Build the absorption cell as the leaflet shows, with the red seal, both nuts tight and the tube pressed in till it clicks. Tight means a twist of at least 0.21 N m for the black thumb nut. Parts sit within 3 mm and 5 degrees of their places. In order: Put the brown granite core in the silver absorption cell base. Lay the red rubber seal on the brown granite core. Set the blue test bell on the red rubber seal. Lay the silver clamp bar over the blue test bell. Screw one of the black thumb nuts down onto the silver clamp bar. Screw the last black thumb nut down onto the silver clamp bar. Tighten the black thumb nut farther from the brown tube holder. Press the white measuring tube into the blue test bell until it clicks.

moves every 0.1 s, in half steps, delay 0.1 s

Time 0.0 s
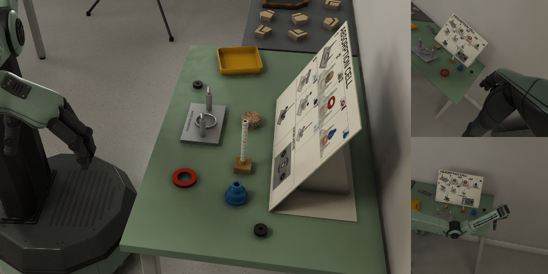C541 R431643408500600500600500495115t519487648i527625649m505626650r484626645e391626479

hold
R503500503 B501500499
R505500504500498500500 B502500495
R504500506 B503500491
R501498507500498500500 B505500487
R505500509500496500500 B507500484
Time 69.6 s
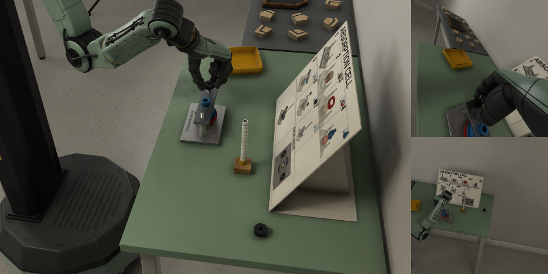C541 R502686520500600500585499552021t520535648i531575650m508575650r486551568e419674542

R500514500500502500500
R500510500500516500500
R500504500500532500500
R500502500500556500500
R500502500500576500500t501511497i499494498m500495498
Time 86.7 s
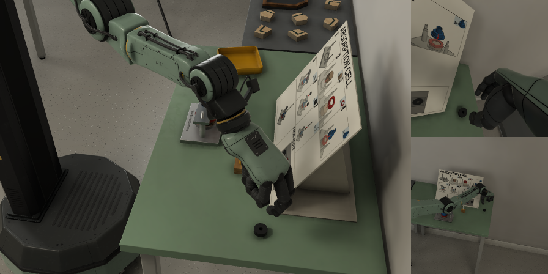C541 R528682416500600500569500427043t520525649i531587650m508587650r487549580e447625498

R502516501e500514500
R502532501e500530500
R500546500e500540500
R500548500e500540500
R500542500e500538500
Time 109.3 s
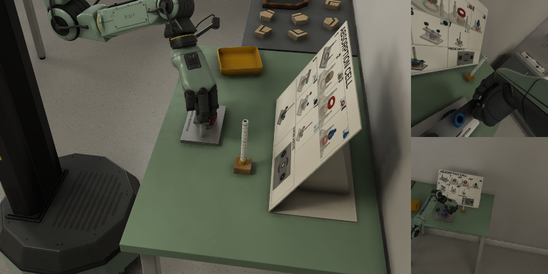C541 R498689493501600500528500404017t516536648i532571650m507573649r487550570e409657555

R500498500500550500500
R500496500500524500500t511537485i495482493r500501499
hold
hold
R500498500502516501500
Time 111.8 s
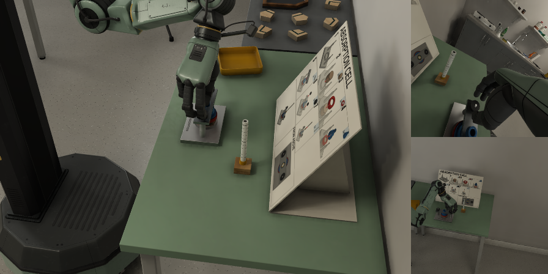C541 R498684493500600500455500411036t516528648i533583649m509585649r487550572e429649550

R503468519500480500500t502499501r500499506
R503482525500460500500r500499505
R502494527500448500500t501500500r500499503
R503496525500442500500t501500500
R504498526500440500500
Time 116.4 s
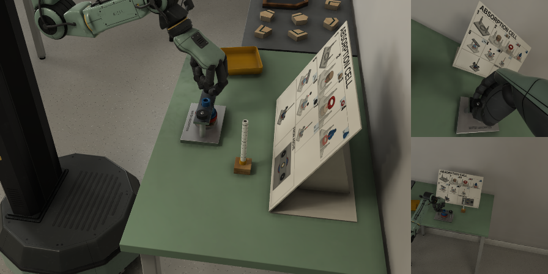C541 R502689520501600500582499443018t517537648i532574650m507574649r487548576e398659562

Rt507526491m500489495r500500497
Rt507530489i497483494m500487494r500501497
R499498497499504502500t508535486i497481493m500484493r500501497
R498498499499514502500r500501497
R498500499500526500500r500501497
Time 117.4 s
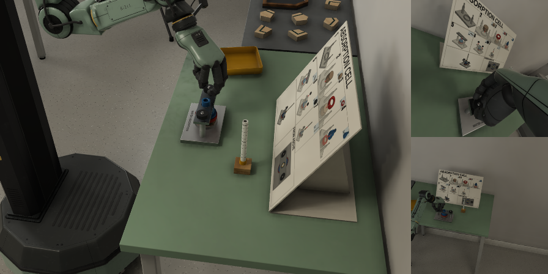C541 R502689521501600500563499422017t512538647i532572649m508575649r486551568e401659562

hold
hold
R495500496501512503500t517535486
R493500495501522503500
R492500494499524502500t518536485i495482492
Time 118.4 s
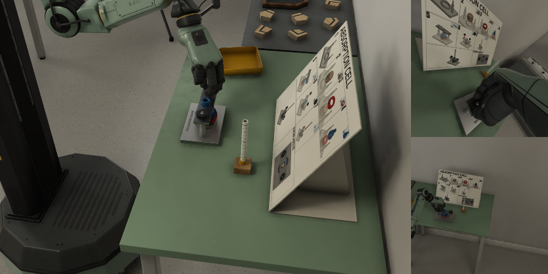C541 R501689520500600499542499409017t517537648i531574650m508572648r486552567e404658562

Rt511528490i496482494m500495498
R502500501500500500500t503509498i498493499m500501501
R503500499500498500500t499499500i500499500m500503502
R503500499502496501500i500500499m500503501
R502500501502496501500t500499500i500500499m500503501
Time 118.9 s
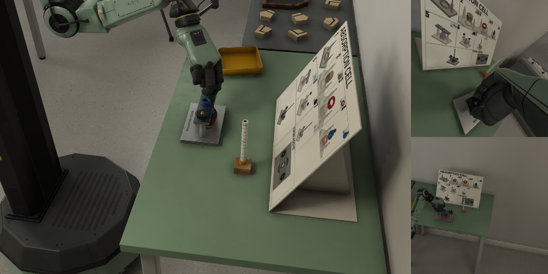C541 R501689520500600499543499410017t518536648i532576651m507568647r486552567e404658562

R502496501i499500500m501504501
R502492501t500498500i500502500m501506501
R502484501t501494500i499506500m501511501r500498503
R502478501t502493500i499507499m500513501r500497507
R500466500t501496500i499504500m500508501r500497509
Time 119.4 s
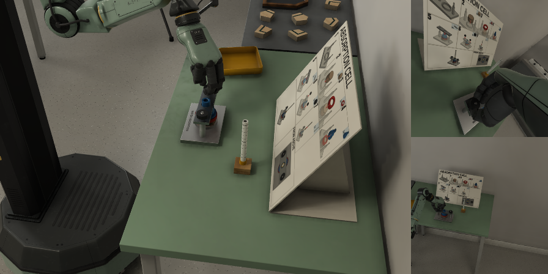C541 R501687520500600500544500410026t518533648i531580650m508575648r486551568e404658562

R502454496500498500500t501499500r500499507
R507442477500494500500r500500505
R515438454500490500500r500500503
R526450433500484500500r500500502
R533466416500480500500
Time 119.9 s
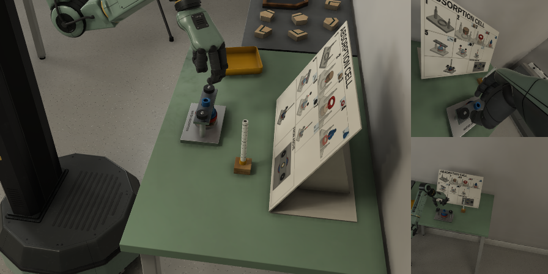C541 R503672513501600500550499413036t519529648i531584650m508583649r487548579e413656557

R533476410500478500500r500500501
R533478410500478500500
R533478410498478499500
R533478410498478499500
R533480410499478497500
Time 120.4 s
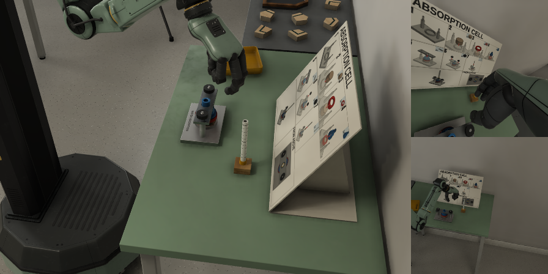C541 R513665488500600500567500426036t519529648i531584650m508583649r487548580e425649542

R533480410499478497500
R531492415498480499500
R527506425498482499500
R518522458
R507532488499498497500
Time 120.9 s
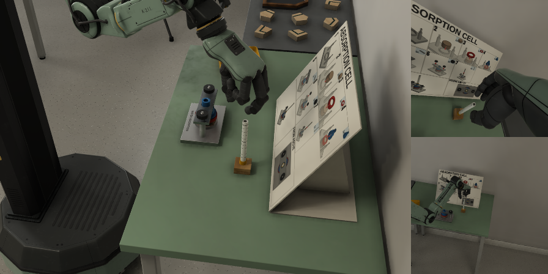C541 R520663467499600500579501439036t519529648i531584650m508583649r487548580e432641529

R499524502
hold
R500502500
hold
R500504500
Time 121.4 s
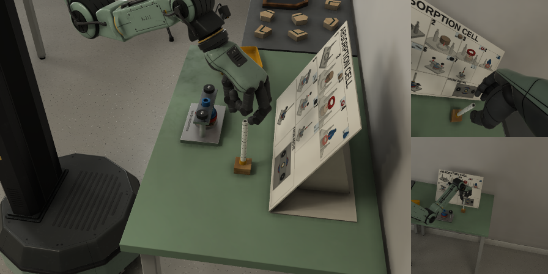C541 R521667465500600500580500440036t519529648i531584650m508583649r487548580e432641529

R499518502
R499534502
R501546503
R501552503
R499556502
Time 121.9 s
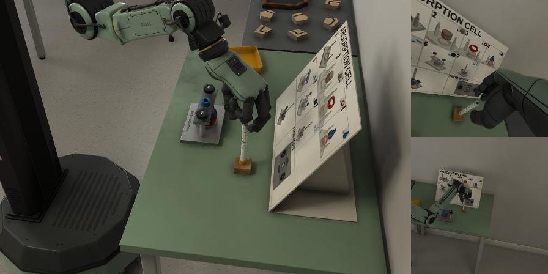C541 R521674465500600500580500440036t519529648i531584650m508583649r487548580e430642531

R500556500
R500548500
R500538500
R500522500
hold
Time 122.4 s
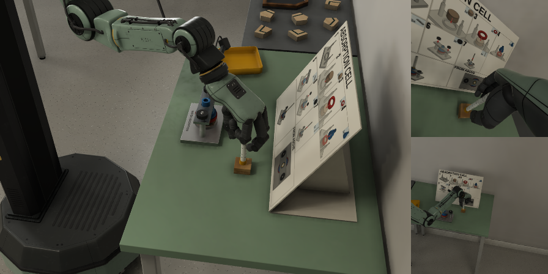C541 R521688465500600500580500440036t519529648i531584650m508583649r487548580e428644532

hold
hold
Rt500503501i500496500m500497501
Rt500504501i500494500m500496501
Rt500505500i500494500m500495500
Rt500506500i500494500m500494500
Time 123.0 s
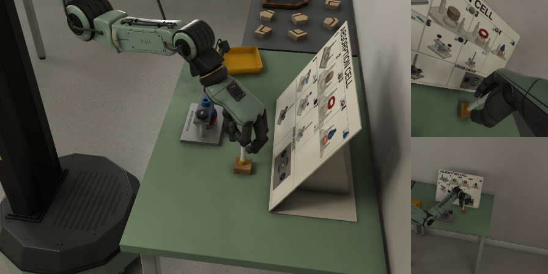C541 R521689465500600500580499440031t519531649i531580650m508581650r487548580e428644533

Rt500506500i500494500m500494500
Rt500505500i500494500m500495500
Rt500505500i500494500m500494500
Rt500506500i500494500m500494500
Rt500506500i500493500m500494500
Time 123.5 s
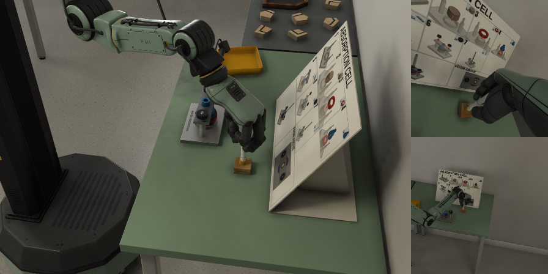C541 R521689465500600500580499440014t520539649i531571650m508573650r487548580e428644533

Rt500506499i500493499m500494499
Rt500501499i500496499m500494499
Rt500504499m500498499
Rt501509498i499497499m500498499r500500498
Rt501511497i499497499r500500496
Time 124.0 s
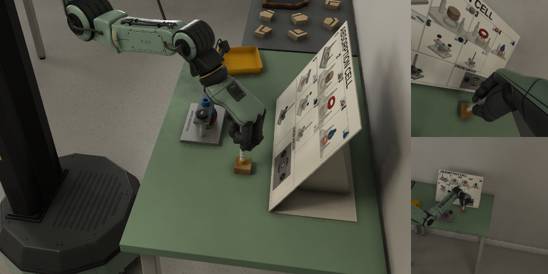C541 R521689465500600500580499440004t520542649i531564650m508566650r487548580e428644533

Rt501509497m500497498
Ri499495499m500495498r500500496
Ri499495498r500500497
Rr500500497
Rt500508498m499496498r500501497
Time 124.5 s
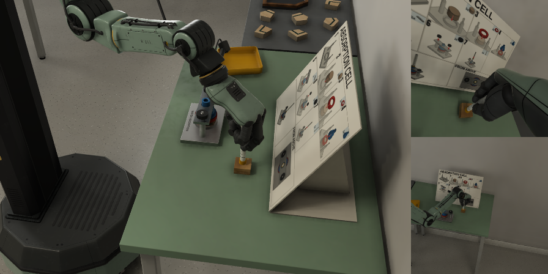C541 R521689465500600500580499440002t520544649i531564650m509567650r487549574e428644533

R500488500
R500468500r500501497
R495446511500498500500
R485432531501496498500i499497499r500501497
R472434551501494498500
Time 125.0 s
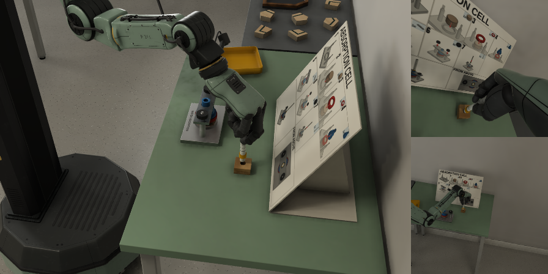C541 R521682466501600499580499440002t520544649i531564650m508567650r486550570e428644533

R462448571501492498500t501510497i499496499m500495498r500502498
R457460582501492498500
R454464585501490498500t501511497i499495498m500494497
R454466585503490499500
R454466585503490499500
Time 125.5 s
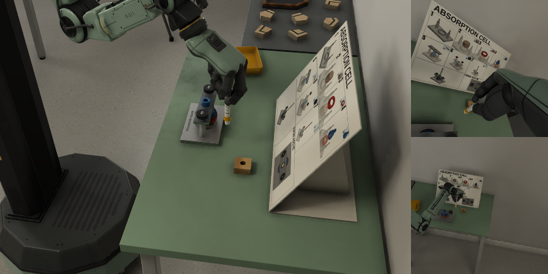C541 R509667487504600499585496447001t520545649i531564650m508567650r486552567e417653545

R455472581503490499500
R458484580503490499500
R468504560503492499500
R484526528
R497530507
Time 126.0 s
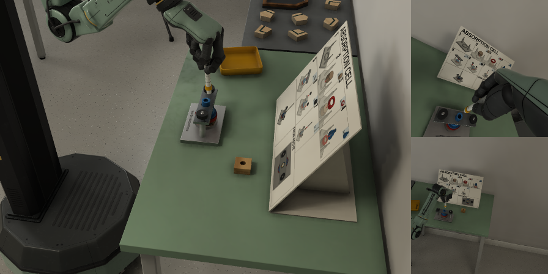C541 R499663506507600499588494453001t520545649i531564650m508566650r486552567e407657553

Rt500507498i499497499m500496498
hold
hold
Ri499496499
R500502500499500502500
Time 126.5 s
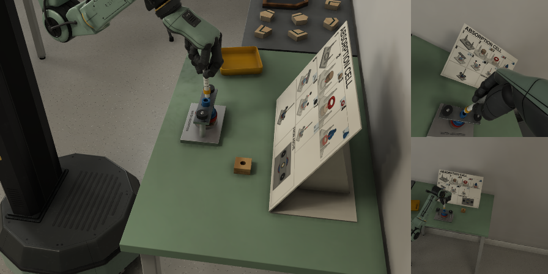C541 R499666507506600500589495454002t520545649i531564650m508567650r486552567e405657554

R502506501498500504500
R502506501498500506500
R501506503495500507500
R501504503
R501502503499500502500
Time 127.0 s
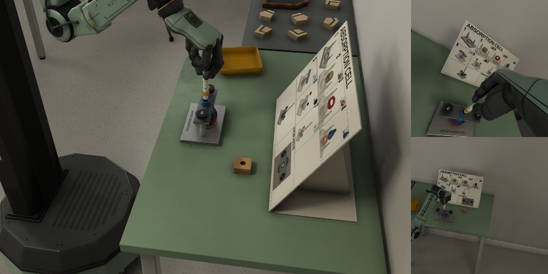C541 R499668507502600498589497454002t520545649i531564650m508567650r486552567e406657554

R500502500
hold
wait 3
R502502501
R502504501
R502504501
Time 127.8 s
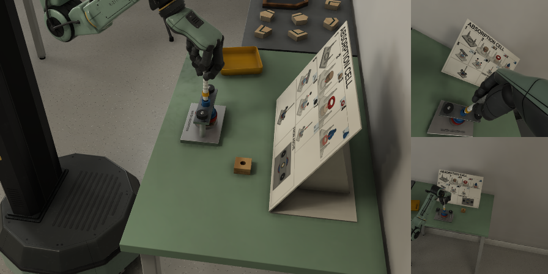C541 R499669507501600498589498454002t520545649i531564650m508567650r486552567e407657554

R501504503
hold
hold
R498502499
R496502498
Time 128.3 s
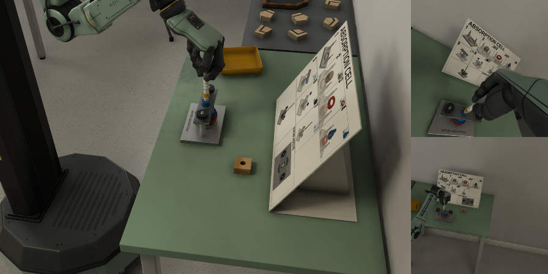C541 R499669507501600498589498454002t520545649i531564650m508567650r486552567e406657555

R497500497
R501500498
R503502499
R502502501
R499502502
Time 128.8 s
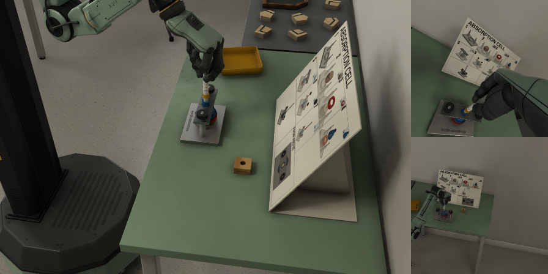C541 R499670507501600498589498454002t520545649i531564650m508567650r486552567e406657554

R499502502
hold
hold
R498506499t500510497i498496498m499494497
R498514499i498495498
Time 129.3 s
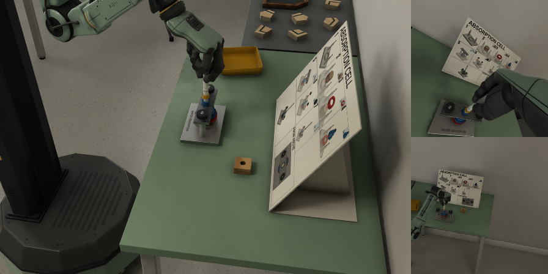C541 R499670507501600498589498454002t520545649i531564650m508567650r486552567e406657555

R498514499
R500510500t501510497
R500508500
R500510500t501512496m500494497
R498510499t501513496i499494498m500493497
